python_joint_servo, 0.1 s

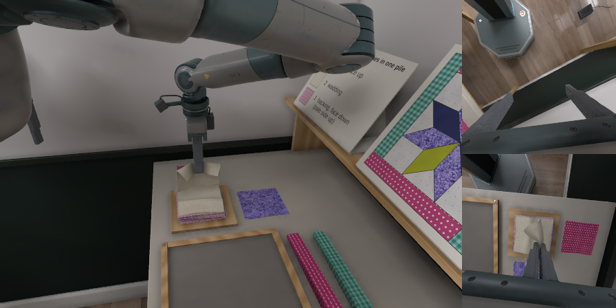R joints 70 49 -102 119 -116 73 -32, 471 -244 131, 1 0 -100, 96 29 1, 4. L joints 26 43 -34 128 56 -115 55, 443 276 193, 0 0 -100, 0 100 0, 128. Torso joints 857. Base. Camera -222 -438 598, 85 13 -51, 15 -99 1
right.servo_j([1.222, 0.860, -1.784, 2.073, -2.029, 1.277, -0.552])
right.gripper.move(0.004)
left.servo_j([0.448, 0.744, -0.592, 2.231, 0.969, -2.004, 0.953])
left.gripper.move(0.128)
torso.move(0.857)
base.move(0.000, 0.000, 0.000)

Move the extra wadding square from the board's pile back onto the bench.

right.servo_j([1.257, 0.846, -1.766, 1.997, -1.964, 1.275, -0.637])
right.gripper.move(0.003)
